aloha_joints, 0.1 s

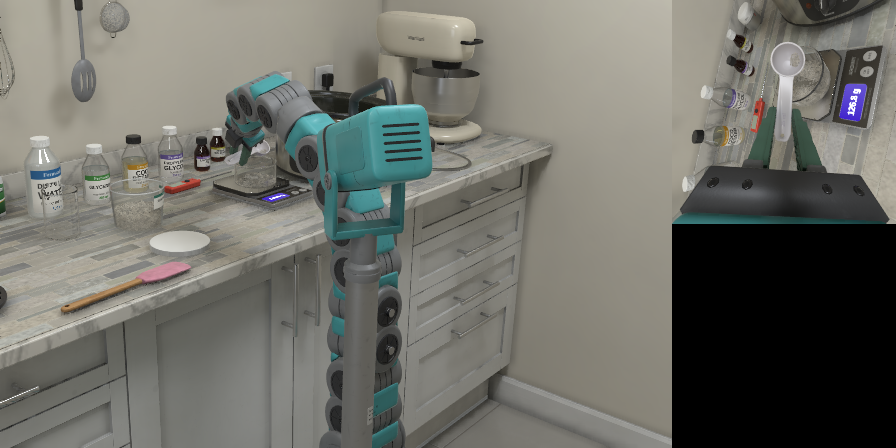R joints 4 1 1 14 -24 26 -98, 560 -173 1011, 61 -42 -67, -78 -14 -61, 22. Torso joints 215. Camera -828 1163 1528, 60 -73 -33, -77 -64 2
[0.077, 0.014, 0.017, 0.250, -0.415, 0.451, -1.719, 0.27, 0.215]

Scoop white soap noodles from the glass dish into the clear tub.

[0.060, 0.005, 0.024, 0.261, -0.447, 0.444, -1.847, 0.00, 0.215]
